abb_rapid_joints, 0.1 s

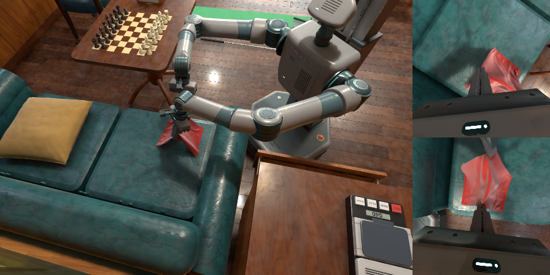R joints 87 49 -80 106 -93 83 12, 636 -239 614, 18 18 -97, 70 -71 0, 2. L joints 100 -3 -103 61 92 -70 63, 756 -124 614, 30 -10 -95, -7 -99 8, 2. Torso joints 317. Camera 885 471 1604, -22 -44 -87, -85 52 -5
T_ROB_R: MoveAbsJ [87.0,49.3,-80.2,106.1,-93.3,83.3,12.0], vmax, fine, tool0;
T_ROB_R: g_MoveTo 1.9;
T_ROB_L: MoveAbsJ [99.7,-3.1,-103.3,61.3,91.6,-69.7,62.6], vmax, fine, tool0;
T_ROB_L: g_MoveTo 1.7;
Set_torso [317.4];

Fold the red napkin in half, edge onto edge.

T_ROB_R: MoveAbsJ [86.9,49.3,-80.2,106.0,-93.3,83.3,12.0], vmax, fine, tool0;
T_ROB_R: g_MoveTo 0.0;
